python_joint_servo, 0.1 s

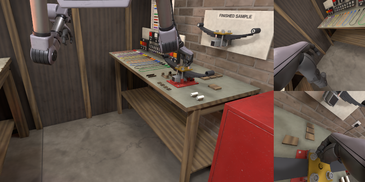R joints 17 14 69 -24 -86 90, 477 -494 986, 0 -1 -100, -5 -100 1, 0, tips 14 50 120, 21 54 124, 5 50 125, -12 43 55, -28 40 51. L joints 1 10 129 8 -92 6, 440 297 1142, 0 0 -100, -100 1 0, 38, tips 15 -10 115, 24 -82 117, 5 -43 74, -11 -40 66, -27 -38 59. Torso joints 758. Base. Camera -770 -141 1353, 91 0 -41, -1 -100 -1
right.servo_j([0.294, 0.237, 1.213, -0.423, -1.506, 1.575])
right.gripper.move(0.000)
right.move_thumb(0.014, 0.050, 0.120)
right.move_index(0.021, 0.054, 0.124)
right.move_middle(0.005, 0.050, 0.125)
right.move_ring(-0.012, 0.043, 0.055)
right.move_little(-0.028, 0.040, 0.051)
left.servo_j([0.013, 0.174, 2.256, 0.143, -1.613, 0.104])
left.gripper.move(0.038)
left.move_thumb(0.015, -0.010, 0.115)
left.move_index(0.024, -0.082, 0.117)
left.move_middle(0.005, -0.043, 0.074)
left.move_ring(-0.011, -0.040, 0.066)
left.move_little(-0.027, -0.038, 0.059)
torso.move(0.758)
base.move(0.000, 0.000, 0.000)

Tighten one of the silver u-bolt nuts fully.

right.servo_j([0.349, 0.212, 1.141, -0.442, -1.554, 1.678])
right.move_thumb(0.019, 0.070, 0.108)
right.move_index(0.020, 0.039, 0.117)
right.move_middle(0.005, 0.034, 0.115)
left.servo_j([0.017, 0.182, 2.254, 0.149, -1.614, 0.108])
left.move_thumb(0.016, -0.010, 0.115)
